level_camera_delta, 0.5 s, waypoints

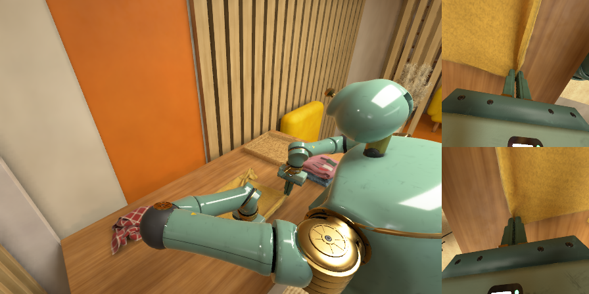R 261 662 706, -12 99 -4, -77 -7 64, 2. L 63 665 502, 5 99 12, 72 4 -70, 6. Base. Camera 1477, -3 50 87, 100 6 0

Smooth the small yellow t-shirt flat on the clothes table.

R514516461496515501498 L499513474502508499501 B500500500
